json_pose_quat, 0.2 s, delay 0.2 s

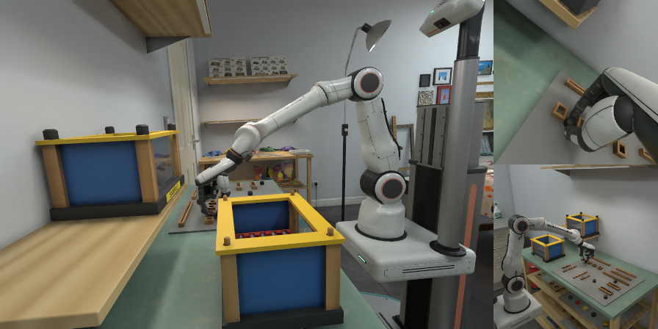R 669 -3 34, 3 0 -100, 100 0 3, 6, tips 21 47 177, 23 84 178, 9 63 90, -14 59 80, -31 59 73. Base. Camera 599 813 342, -7 -98 -18, -100 8 -5
{"arm": {"position": [0.669, -0.003, 0.034], "rotation": [0.011, 0.708, 0.706, 0.013], "gripper": 0.006, "thumb": [0.021, 0.047, 0.177], "index": [0.023, 0.084, 0.178], "middle": [0.009, 0.063, 0.090], "ring": [-0.014, 0.059, 0.080], "little": [-0.031, 0.059, 0.073]}, "base": [0.000, 0.000, 0.000]}

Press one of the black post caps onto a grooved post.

{"arm": {"position": [0.670, -0.003, 0.048], "gripper": 0.000, "thumb": [0.023, 0.060, 0.173], "index": [0.025, 0.072, 0.174], "middle": [0.009, 0.064, 0.089], "ring": [-0.015, 0.061, 0.080], "little": [-0.030, 0.059, 0.073]}}
